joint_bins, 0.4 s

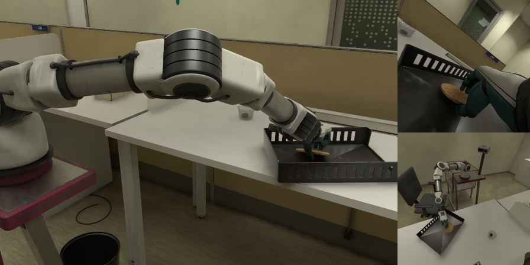R joints 75 76 51 76 40 6 -107, 908 -600 37, 37 -4 -93, 92 -8 37, 36, tips 15 21 124, 24 72 125, 6 73 125, -10 40 65. Camera -111 -856 504, 77 51 -38, 55 -84 -1

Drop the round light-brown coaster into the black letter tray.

130 128 129 131 127 127 127 102 128 126 128 128 130 128 128 129 128 128 128 128
